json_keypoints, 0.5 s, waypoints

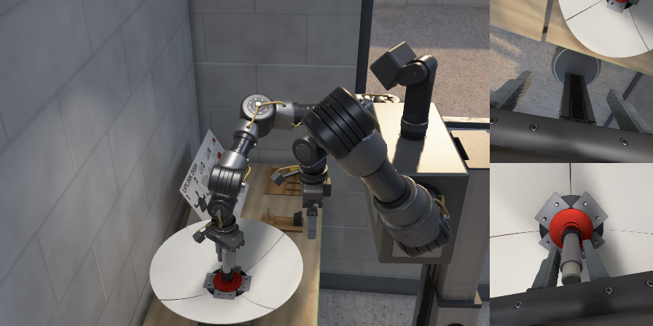R 533 -6 208, 0 0 -100, 79 -61 0, 34. L 299 125 470, 0 0 -100, 0 -100 0, 110. Base. Camera 362 1243 1351, 7 -84 -54, -100 -6 -3
{"right": {"points": [534.0, -5.9, 327.6, 512.0, 10.5, 207.7, 554.9, -22.5, 207.5]}, "left": {"points": [299.4, 125.5, 590.4, 299.5, 60.4, 470.4, 299.5, 190.4, 470.3]}, "base": [0.0, 0.0, 0.000]}

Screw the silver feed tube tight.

{"right": {"points": [533.1, -4.7, 327.4, 510.9, -20.9, 207.5, 555.0, 10.5, 207.3]}, "left": {"points": [299.6, 124.4, 590.0, 299.5, 59.4, 470.0, 299.5, 189.4, 470.0]}, "base": [-0.2, 0.0, -0.001]}
